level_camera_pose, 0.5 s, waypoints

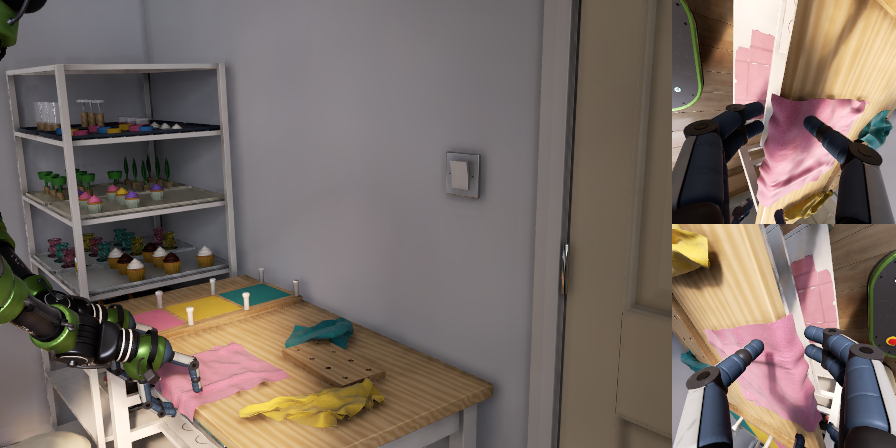R -309 583 1168, 44 86 28, -79 51 -33, 45, tips 0 -31 145, 12 30 146, -12 31 146. L -425 584 1325, 41 85 31, 62 -52 59, 44, tips 0 31 145, 12 -30 146, -12 -30 147. Base. Camera 1383, -1 21 98, 100 3 0
R423646542544586528421551467045t500500500i500500500m500500500 L394646581541585531562448559044t500500500i500500500m500500500 B500500500

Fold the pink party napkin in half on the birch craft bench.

R422650542542587527420549465042t500501500i500499500m500499500 L393649581540586530563450560041t500498500i500501500m500501500
